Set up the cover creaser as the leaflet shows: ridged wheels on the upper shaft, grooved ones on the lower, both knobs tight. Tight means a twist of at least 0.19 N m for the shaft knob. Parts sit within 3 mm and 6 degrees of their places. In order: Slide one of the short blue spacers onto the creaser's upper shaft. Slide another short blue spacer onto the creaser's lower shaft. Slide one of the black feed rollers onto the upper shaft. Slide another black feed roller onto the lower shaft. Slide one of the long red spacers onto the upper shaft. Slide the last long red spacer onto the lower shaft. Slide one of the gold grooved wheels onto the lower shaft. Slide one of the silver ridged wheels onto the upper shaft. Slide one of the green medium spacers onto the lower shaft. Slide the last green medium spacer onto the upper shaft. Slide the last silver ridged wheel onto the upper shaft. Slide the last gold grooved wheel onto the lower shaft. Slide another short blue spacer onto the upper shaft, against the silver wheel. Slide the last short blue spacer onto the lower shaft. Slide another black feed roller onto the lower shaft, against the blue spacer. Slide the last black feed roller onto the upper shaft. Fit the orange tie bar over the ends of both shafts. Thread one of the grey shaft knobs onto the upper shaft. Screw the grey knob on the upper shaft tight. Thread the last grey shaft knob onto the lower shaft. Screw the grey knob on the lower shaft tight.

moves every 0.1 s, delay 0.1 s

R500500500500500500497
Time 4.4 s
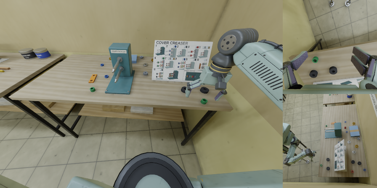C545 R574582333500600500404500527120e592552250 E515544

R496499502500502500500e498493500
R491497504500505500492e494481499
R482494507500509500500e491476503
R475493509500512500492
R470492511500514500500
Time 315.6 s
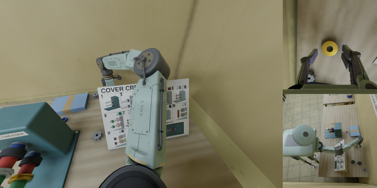C540 R447613388500600500545500411071e510532325 E488540

R500504500
R501506500e500506500
R500505500
R500505500e499506500
R500504500
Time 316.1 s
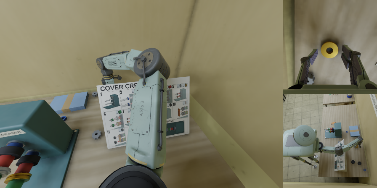C540 R447613388500600500545500411071e510532325 E488540

R500504500
R500504500e500504500
R500504500
R500503500
R500501500
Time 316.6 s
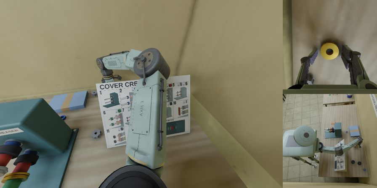C540 R447614388500600500545500411071e510532325 E488540

hold
hold
hold
R500500500500500500469
hold
hold
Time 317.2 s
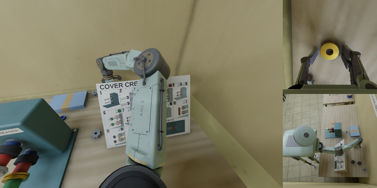C540 R447614388500600500545500411068e510532325 E488540

hold
hold
hold
hold
hold
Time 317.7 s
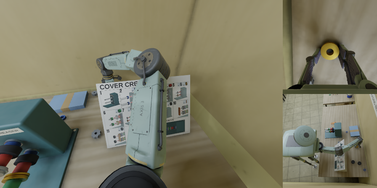C540 R447614388500600500545500411053e510532325 E488540

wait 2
R500499500
R500493500e499495500
R500485500e499487500
R500480500e499482500
R500482500e500483500
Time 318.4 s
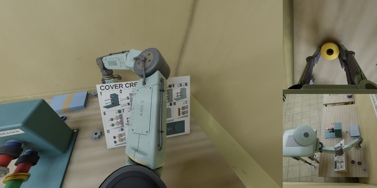C540 R447613388500600500545500411052e510531325 E488540

hold
hold
hold
hold
R500498500
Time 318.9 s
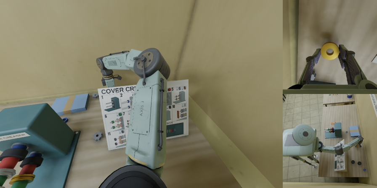C540 R447613388500600500545500411052e510532325 E488540

hold
R500497500
R501493500501499500500e504499499
R501487499503498500500e510498498
R503480499505497501500e516498496
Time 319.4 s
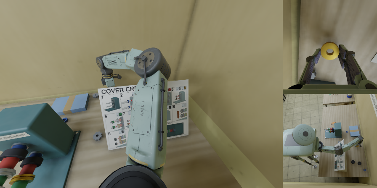C540 R448611388500600502546502411052e512532325 E488540

R504472499507496501500e520497493
R508463500509496502500e525496491
R511453501510496502500e529495488
R516445501511496503500e532495485
R520439500512496503500e534495483
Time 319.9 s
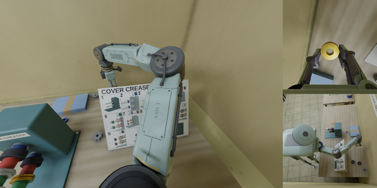C540 R452590388495598518552518417052e525530320 E488540

R525435500513497504500e535496481
R528434498512498504500e533499482
R530438496511499503500e530502484
R531440495511500502500e527502484
R531445493509501502500e522502485
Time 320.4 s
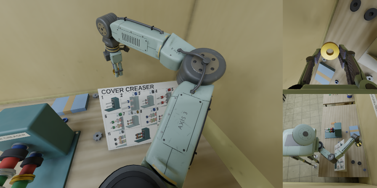C540 R466558386489591539553539425052e542529310 E488540

R529452492508502502500e518502487
R524461493506502502500
R517472494504502501500
R510484496502501500500e505500496
R504493498
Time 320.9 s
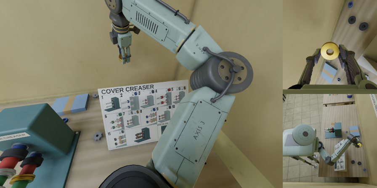C540 R478540383488587548550547427052e548529305 E488540

hold
hold
hold
hold
B497501501
B489502502
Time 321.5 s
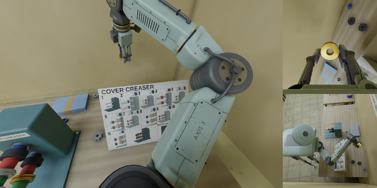C540 R478540383488587548550547427052e548529305 E488540

B480503503
R500497498501500500500 B471504505
B463506506
R500499499 B456508508
B450509509
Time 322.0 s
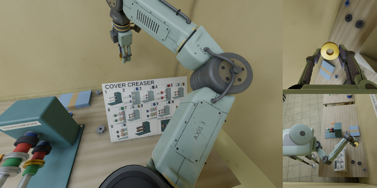C540 R478540383488587548550547427052e548529305 E488540

B444509510
B438510511
B433511511
B429511512
B428511512
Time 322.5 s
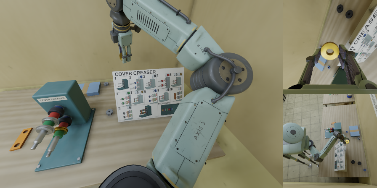C540 R478540383488587548550548428052e549530305 E488540

B426512513
B425512513
B427512513
B427512513
B429511513
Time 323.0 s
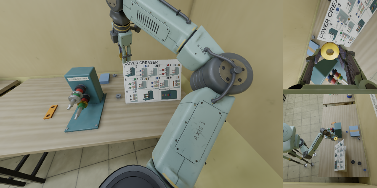C540 R478540383488587548550547427052e548529301 E488540

B434510512
B438510511
B442510510
B449509509
B456507507
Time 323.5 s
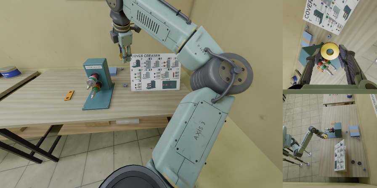C540 R478540383488587549550548428052e548530303 E488540

B463506506
B471505505
B479504504
B487502502
hold
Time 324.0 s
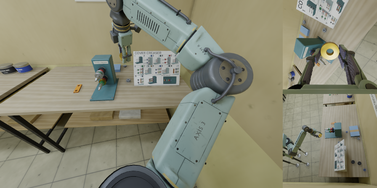C540 R478540383488587549550548428052e549530305 E488540

hold
hold
hold
hold
hold
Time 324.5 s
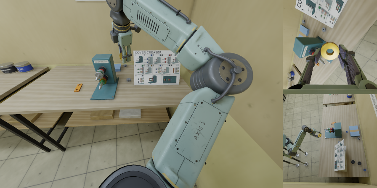C540 R478540383488587548550547427052e548530305 E488540

hold
R497505499502499498500e501507505
R493511498505498495500e502515510
R488517497508496492500e502521515
R486521496510495491500e501525518
